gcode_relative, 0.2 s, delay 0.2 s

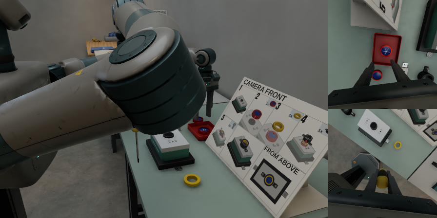R 397 -44 238, 0 0 -100, 68 -74 0, 29. L 659 361 64, 0 0 -100, -87 -50 0, 61. Base. Camera 449 -660 511, 3 93 -37, 100 -4 -1

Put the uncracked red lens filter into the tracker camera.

T1 G91 G1 X0.0 Y0.0 Z0.0 A0.0 B0.0 C0.0 S19.5
T2 G91 G1 X-1.1 Y16.4 Z-3.0 A0.2 B0.1 C0.5 S60.9
